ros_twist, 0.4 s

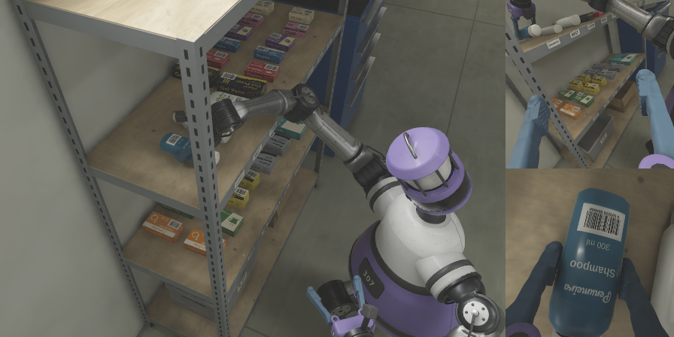R 606 -395 543, 43 -43 -79, -71 -70 0, 61. L 389 111 480, -9 -99 -7, -100 9 -1, 100. Camera 737 514 1404, -23 -65 -72, -94 34 0

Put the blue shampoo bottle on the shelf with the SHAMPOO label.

right_twist: {linear: {x: 0.000, y: -0.005, z: -0.008}, angular: {x: 0.00, y: 0.00, z: 0.00}}
right_gripper: {position: 0.052}
left_twist: {linear: {x: 0.000, y: 0.000, z: 0.000}, angular: {x: 0.00, y: 0.00, z: 0.00}}
left_gripper: {position: 0.100}
